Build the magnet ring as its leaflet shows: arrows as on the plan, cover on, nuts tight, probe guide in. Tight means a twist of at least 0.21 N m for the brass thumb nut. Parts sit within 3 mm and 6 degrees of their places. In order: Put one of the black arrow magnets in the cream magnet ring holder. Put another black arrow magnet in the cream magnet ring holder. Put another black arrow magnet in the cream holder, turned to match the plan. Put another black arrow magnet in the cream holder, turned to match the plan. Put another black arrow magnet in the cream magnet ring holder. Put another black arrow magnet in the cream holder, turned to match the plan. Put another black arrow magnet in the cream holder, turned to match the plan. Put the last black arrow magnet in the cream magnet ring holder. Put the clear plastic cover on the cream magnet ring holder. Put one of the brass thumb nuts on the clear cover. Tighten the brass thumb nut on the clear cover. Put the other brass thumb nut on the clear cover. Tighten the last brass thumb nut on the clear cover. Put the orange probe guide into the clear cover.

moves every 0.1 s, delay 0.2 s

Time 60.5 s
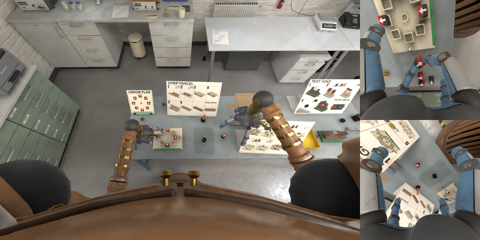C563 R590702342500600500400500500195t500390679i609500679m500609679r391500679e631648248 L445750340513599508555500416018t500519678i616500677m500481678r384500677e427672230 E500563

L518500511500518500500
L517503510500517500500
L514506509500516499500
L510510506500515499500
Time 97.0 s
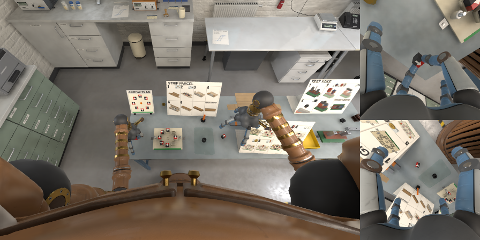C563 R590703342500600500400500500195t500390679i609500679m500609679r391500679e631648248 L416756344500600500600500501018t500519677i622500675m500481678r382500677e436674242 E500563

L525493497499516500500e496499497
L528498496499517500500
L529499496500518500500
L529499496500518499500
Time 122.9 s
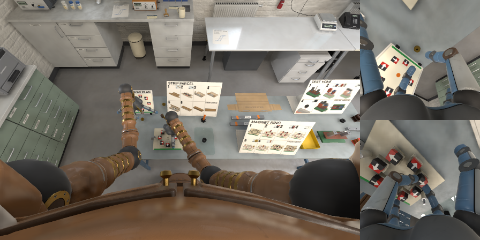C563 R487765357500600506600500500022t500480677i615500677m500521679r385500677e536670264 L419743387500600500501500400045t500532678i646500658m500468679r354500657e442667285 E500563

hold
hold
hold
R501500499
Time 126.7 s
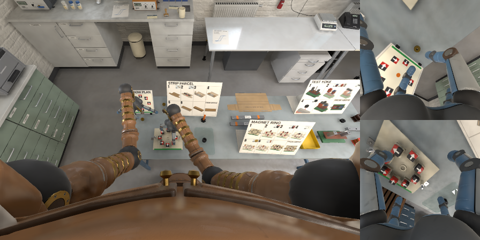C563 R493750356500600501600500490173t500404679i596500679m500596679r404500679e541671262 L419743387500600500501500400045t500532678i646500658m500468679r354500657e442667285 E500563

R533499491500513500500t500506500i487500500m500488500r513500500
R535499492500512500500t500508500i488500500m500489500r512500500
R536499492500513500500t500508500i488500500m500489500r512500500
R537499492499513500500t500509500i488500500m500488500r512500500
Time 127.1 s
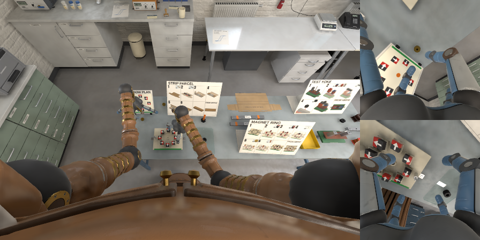C563 R504750353500600501596500473154t500410679i583500679m500584679r417500679e549673258 L419743387500600500501500400045t500532678i646500658m500468679r354500657e442667285 E500563

R537499492499513500500t500509500i488500500m500488500r512500500
R537499491500513501500t500509500i488500500m500488500r512500500
R537499490500512500500t500509500i488500500m500488500r512500500
R537498491500512500500t500510500i488500500m500488500r512500500e525499491
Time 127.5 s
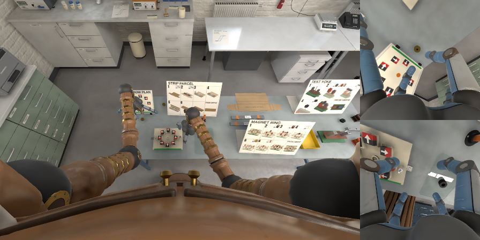C563 R522750350500600501588500452126t500423679i567500679m500568679r433500679e564674252 L419743387500600500501500400045t500532678i646500658m500468679r354500657e442667286 E500563

R535499491500513500500t500512500i488500500m500488500r512500500
R534504491499512500500t500512500i488500500m500487500r512500500
R532510492499510500500t500512500i488500500m500487500r512500500
R523515494500508500500t500512500i488500500m500487500r512500500
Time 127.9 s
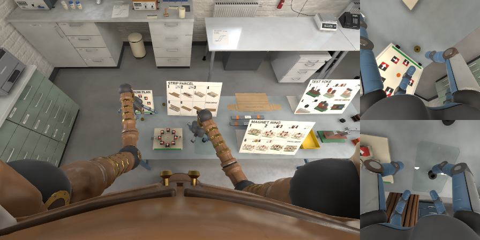C563 R536749347500600501578501437102t500434679i554500679m500556679r446500679e573674248 L419743387500600500501500400045t500532678i646500658m500468679r354500657e442667286 E500563

R515519496500505500500t500512500i489500500m500488500r511500500e507499498
R507518498500502500500t500512500i495500500m500494500r505500500
R503515498t500512500i496500500m500496500r504500500
R501509498t500502500i498500499m500497499r502500499
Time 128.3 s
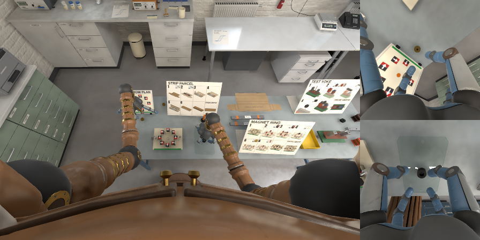C563 R547757344500600500569500428067t500452679i538500679m500539679r462500679e578673246 L419743388500600500501500400045t500532678i646500658m500468679r354500657e441667286 E500563

R501505499t500506497i486500495m500486495r514500495
R501502499t500502500i499500500m500499500r501500500
Rt500503501
Rt500501501
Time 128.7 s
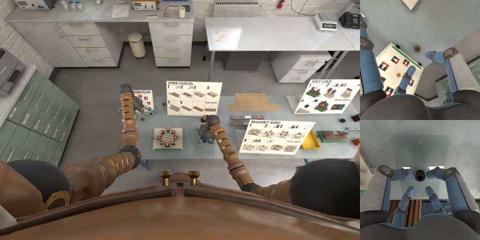C563 R548761344500600500569500428049t500461677i530500677m500530677r470500677e578673246 L419743387500600500501500400045t500532678i646500658m500468679r354500657e441667286 E500563

Rt500503499i497500499m500497498r503500499
Rt500502500i501500500m500501500r499500500
hold
Ri503500501r497500501
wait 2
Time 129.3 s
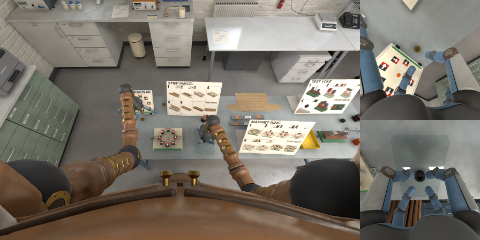C563 R548761344500600500569500428051t500464679i535500679m500535679r465500679e578673246 L419743387500600500501500400045t500532678i646500658m500468679r354500657e441667286 E500563

hold
R499500499
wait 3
R500500499
R500502499
R500503499
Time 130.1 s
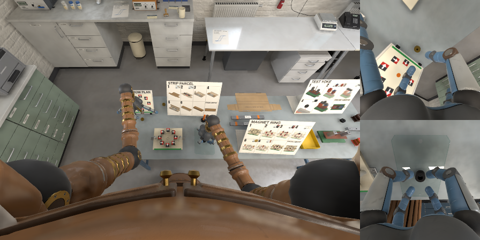C563 R547761344500600500569500428051t500464679i535500679m500535679r465500679e578673246 L419743387500600500501500400045t500532678i646500658m500468679r354500657e441667286 E500563

R500504498
R500505498
R500505498
R500505499501501500500
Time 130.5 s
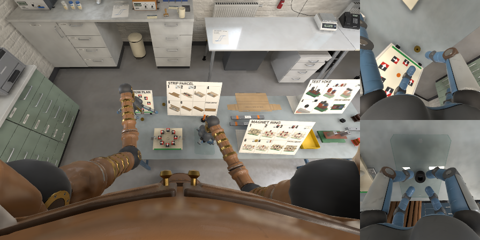C563 R547763344500600500569500428051t500464679i535500679m500535679r465500679e578673246 L419743387500600500501500400045t500532678i646500658m500468679r354500657e441667286 E500563

R500505499
R500505498
R500504499
R500504499
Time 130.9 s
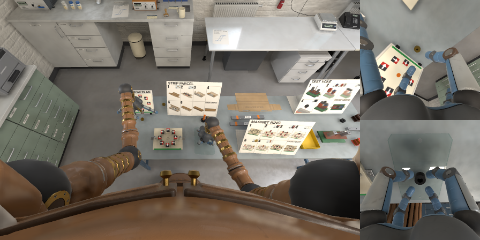C563 R547766344500600501569501427051t500464679i535500679m500535679r465500679e578673246 L419743387500600500501500400045t500532678i646500658m500468679r354500657e441667286 E500563

R500505499
R500505499
R500505499
R500504499
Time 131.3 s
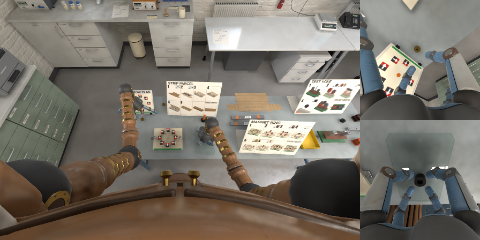C563 R547768344500600501569501427051t500464679i535500679m500535679r465500679e577673246 L419743388500600500501500400045t500532678i646500658m500468679r354500657e441667286 E500563

R500504499
hold
hold
R500500499
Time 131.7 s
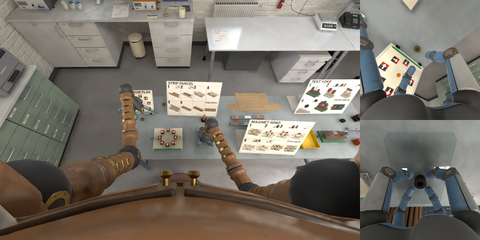C563 R547770344500600501569501427051t500464679i535500679m500535679r465500679e576673246 L419743387500600500501500400045t500532678i646500658m500468679r354500657e441667286 E500563

hold
hold
Rt500505500i495500500m500495500r505500500
Rt500511500i489500500m500489500r511500500
Rt500512500i488500500m500488500r512500500
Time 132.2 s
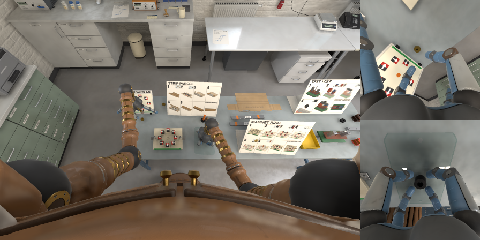C563 R547770344500600501569501427051t500464679i535500679m500535679r465500679e576673246 L419743387500600500501500400045t500532678i646500658m500468679r354500657e441667286 E500563

Rt500509500
Rt500507497i489500495m500489495r511500495
Rt500516490i475500484m500475484r524500485
Rt500519488i471500481m500471481r527500482
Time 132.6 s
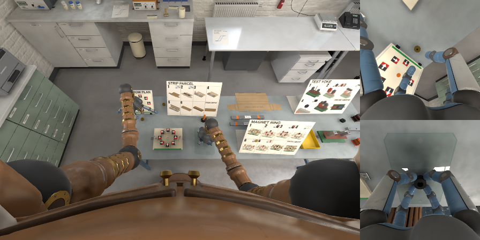C563 R547770344500600501569501427030t500475680i526500680m500526680r475500679e576673246 L419743387500600500501500400045t500532678i646500658m500468679r354500657e441667286 E500563

hold
Rt500518489r526501484
Ri471500482
Rm501472483
hold
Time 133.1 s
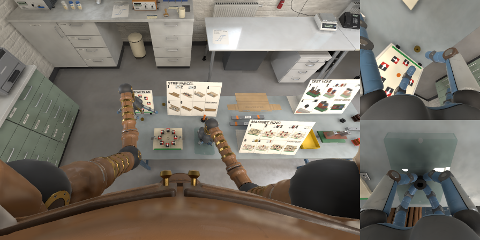C563 R546772343500600501568501427027t500477678i524500678m500524678r477500677e574675246 L418745388500600500500500400045t500532678i646500658m500468679r354500657e440668286 E500563

hold
R500498499
R500496499
R500494499
R500493499
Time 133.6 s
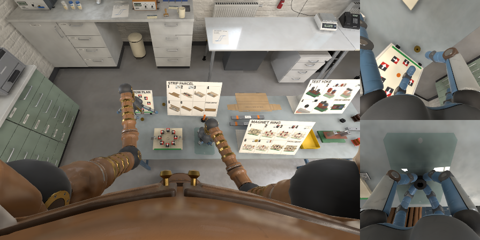C563 R547770344500600501569501427027t500477678i524500678m500524678r477500677e576673246 L419743387500600500501500400045t500532678i646500658m500468679r354500657e441667286 E500563

R500491499
R500488499
R500486499t500521487i467500479m502469479r530501481
R500484499t500524485i464500475m502465476r533501477
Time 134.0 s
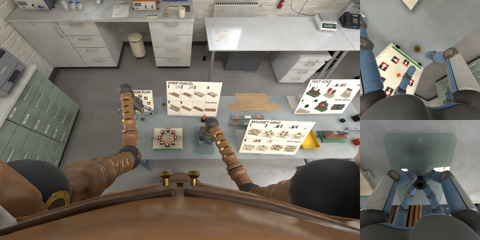C563 R547767344500600501569501427027t500477678i524500678m500524678r477500677e577673246 L419743387500600500501500400045t500532678i646500658m500468679r354500657e441667286 E500563

R499482499499498499500t500526482i460500471m501461472r537501473e502499502
R500481499499496499500r536500474
R499479499500494500500t500526483
R499476499500492500500i460501471
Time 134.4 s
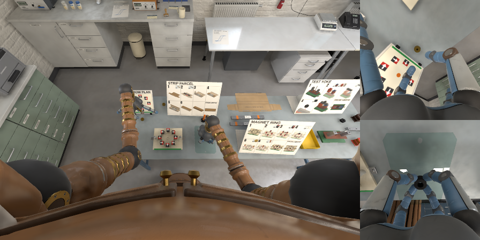C563 R547759344501600500571500430026t500477677i524500678m500524678r478500677e579673245 L419743387500600500501500400045t500532678i646500658m500468679r354500657e441667286 E500563

R495475499500488500500
R489476500500486500500
R481482500500485500500
R475489501499484500500
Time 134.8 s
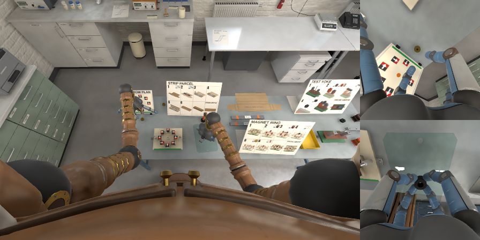C563 R545749344500600501582500443026t500477677i524500678m500524678r478500677e580673245 L419743387500600500501500400045t500532678i646500658m500468679r354500657e441667286 E500563

R473494500499484500500
R472498500500484500500e488502510
R472499500500484500500
R472499500500483500500t500525484m502461472r535501475
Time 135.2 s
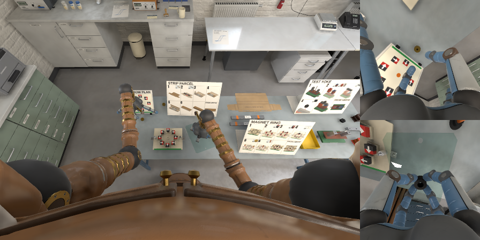C563 R535746344500600500592500462026t500477677i524500678m500524678r478500677e576673248 L419743388500600500501500400045t500532678i646500658m500468679r354500657e441667286 E500563

R472498500500483501500
R472498500500484501500
R471499500501484500500
R471499500501484500500
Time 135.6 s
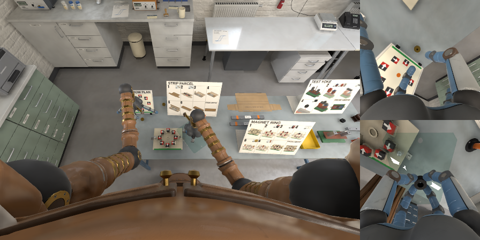C563 R522746345499600500599500487026t500477677i524500678m500524678r478500677e570674251 L419743387500600500501500400045t500532678i646500658m500468679r354500657e442667285 E500563

R472498500500484500500
R473498500500484500500
R473499501500484500500
R473499501500484501500
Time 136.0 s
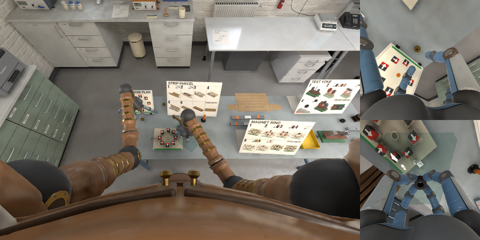C563 R509746346500600500599500512026t500477677i524500678m500524678r478500677e561674254 L419743387500600500501500400045t500532678i646500658m500468679r354500657e442667286 E500563

R473498500501483501500m503461472r535500476
R473498500501483500500
R472499500500484500500
R473499500500484500500
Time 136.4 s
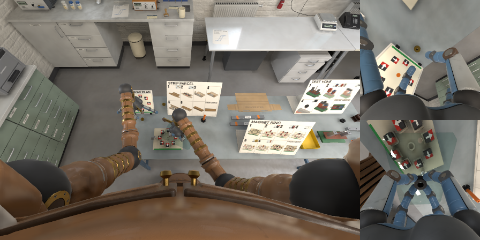C563 R495746346500600500591500541026t500477677i524500678m500524678r478500677e550673256 L419743387500600500501500400045t500532678i646500658m500468679r354500657e442667285 E500563

R475499501501484500500
R477500500500485501500e477495504
R480503500500488501500
R482505499501490500500
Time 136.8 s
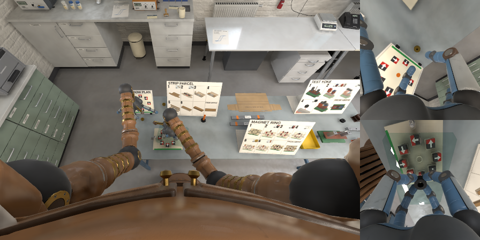C563 R484746347499600499579501562026t500477677i524500678m500524678r478500677e540672259 L419743387500600500501500400045t500532678i646500658m500468679r354500657e442667285 E500563

R488507499501493500500
R491508499500495501500
R495508499
R497508499
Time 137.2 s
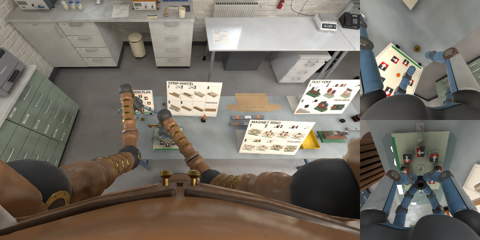C563 R477750347499600499571501571026t500477677i524500678m500524678r478500677e535670260 L419744387500600500501500400045t500532678i646500658m500468679r354500657e442667285 E500563

R499507499i459501470m503461471
R500505499
R500503499
hold
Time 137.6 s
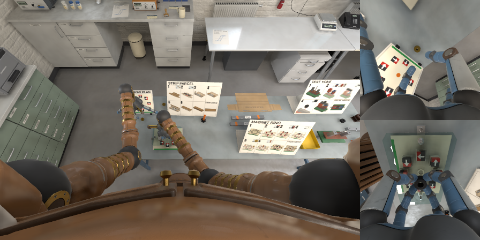C563 R476754347499600499570501571026t500477677i524500678m500524678r478500677e533670261 L419744387500600500501500400045t500532678i646500658m500468679r354500657e442667285 E500563

R501499499501499500500t501525484r534501477
hold
R501499499500500500500
hold
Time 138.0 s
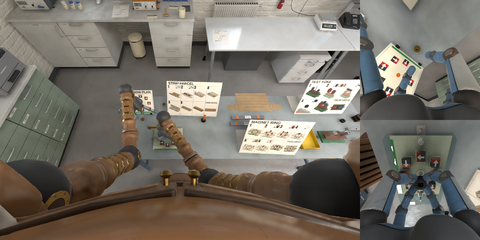C563 R476755347499600500570501572026t500477677i524500678m500524678r478500677e534670261 L419744387500600500501500400045t500532678i646500658m500468679r354500657e442667285 E500563

R501498499
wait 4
Ri458501469
hold
hold
R502499499501500500500
R502500499502501500500
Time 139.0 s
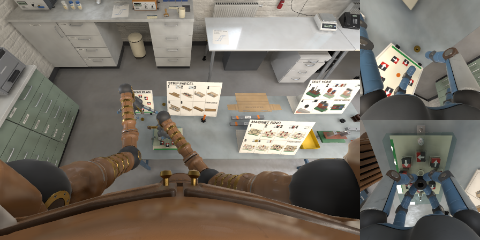C563 R476755348499600500570501571026t500477677i524500678m500524678r478500677e533670261 L419744387500600500501500400045t500532678i646500658m500468679r354500657e442667285 E500563

R502500498
R502500498501501500500t501525484i458502468m504460470r533500478
hold
R501499499501500500500
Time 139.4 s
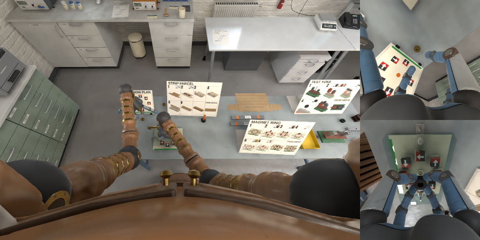C563 R476755347499600502571499570026t500477677i524500678m500524678r478500677e535671260 L419744387500600500501500400045t500532678i646500658m500468679r354500657e442667285 E500563

hold
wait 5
R502499500
hold
R501500499
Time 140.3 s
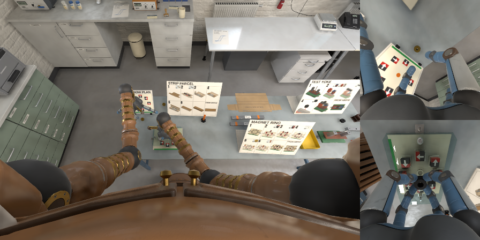C563 R476755348499600503571499570026t500477677i524500678m500524678r478500677e535671260 L419744387500600500501500400045t500532678i646500658m500468679r354500657e442667285 E500563

R501500499
R501501499
R501501499
R501501499
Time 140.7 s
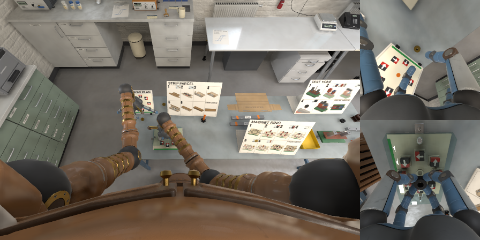C563 R477756348499600503571499570026t500477677i524500678m500524678r478500677e535671260 L419744387500600500501500400045t500532678i646500658m500468679r354500657e442667285 E500563

R501501499t501524485r532501479
R501502498
R501503498
R501503499
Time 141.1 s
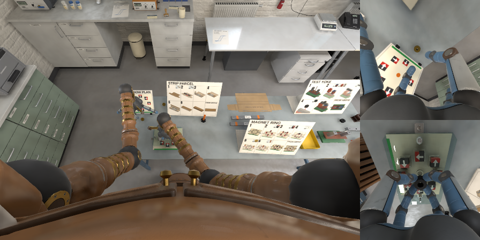C563 R477757348499600503571499570026t500477677i524500678m500524678r478500677e535670260 L419744387500600500501500400045t500532678i646500658m500468679r354500657e442667285 E500563

R501503499
R501503499
R501503499
R501502499
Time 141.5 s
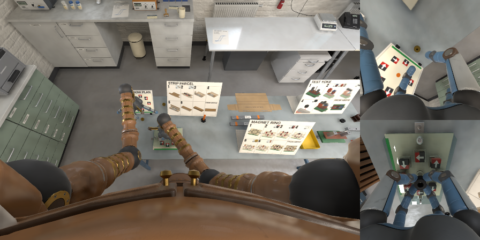C563 R477759348500600502571499570026t500477677i524500678m500524678r478500677e534670260 L419744387500600500501500400045t500532678i646500658m500468679r354500657e442667285 E500563

R501501499
R501501499
hold
R501499499
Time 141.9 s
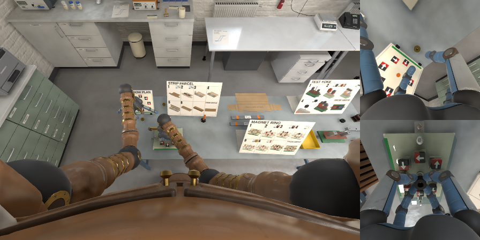C563 R477760348499600503571499570026t500477677i524500678m500524678r478500677e534670261 L419743387500600500501500400045t500532678i646500658m500468679r354500657e442667285 E500563

hold
R501499499
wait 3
Rt501519489i467502478m503468478r524500486
Rt500507497i488501494m501488494r509500496
Rt500499500i501500500m500501500r499500500
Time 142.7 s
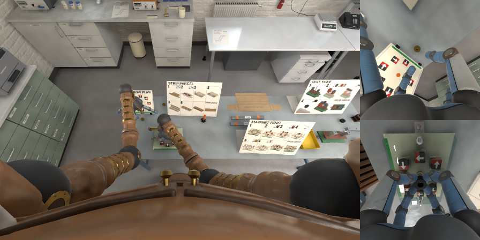C563 R476760348499600503571499570027t500477677i525500678m500524678r477500677e534670261 L419744387500600500501500400045t500532678i646500658m500468679r354500657e442667285 E500563

Rt500499500
R501500499t500498499i501500499m500501499r499500499
Rt500498499i501500499m500501499r498500499
Rt500495500i504500500m500505500r494500500
Rt500494501i506500500m500507500r493500501
Ri505500501m500505501r494500502
Rt500498501i502500501
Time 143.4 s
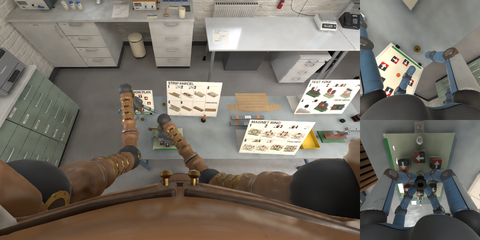C563 R476760348499600503571499570038t500471677i529500678m500529678r472500677e534670261 L419744387500600500501500400045t500532678i646500658m500468679r354500657e442667286 E500563

Rt500499501
Rt500499501r498500501
hold
Rr498500501
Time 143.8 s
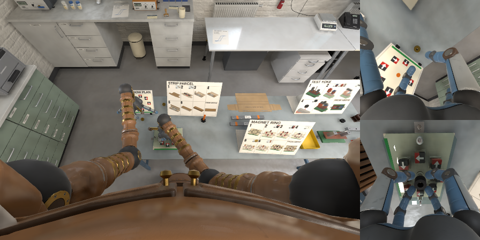C563 R476760348499600503571499570045t500468678i533500679m500533679r469500678e534670261 L419744387500600500501500400045t500532678i646500658m500468679r354500657e442667286 E500563

hold
Rt500499501r498500501
R501498499
R501495499t500498501r497500501
R501491499t500499500r499500500
R501487498r501500500
R501481499t500501499
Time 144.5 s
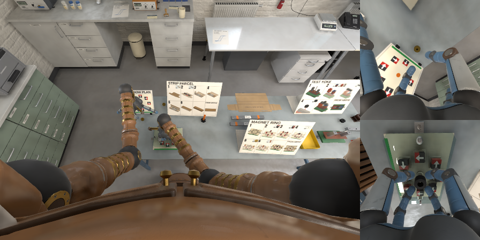C563 R476759348499600503571499570046t500467679i532500679m500533679r467500679e534670261 L419744387500600500501500400045t500532678i646500658m500468679r354500657e442667286 E500563

R502477499
R504473500
R507470502499500500500
R515469505
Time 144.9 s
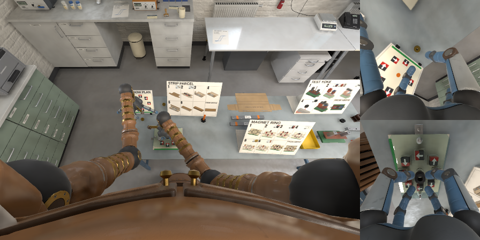C563 R477752348499600503571498570046t500467679i532500679m500533679r467500679e536671260 L419744387500600500501500400045t500532678i646500658m500468679r354500657e442667286 E500563

R523470508
R532476512
R538483515
R540487516499500500500
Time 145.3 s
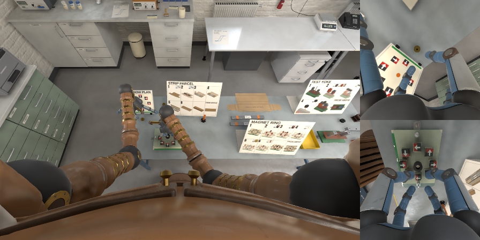C563 R483738350499600502571499571045t500468679i532500679m500533679r467500679e539671260 L419744387500600500501500400045t500532678i646500658m500468679r354500657e442667286 E500563

R539489516
R540490516
R541490516
R541491516
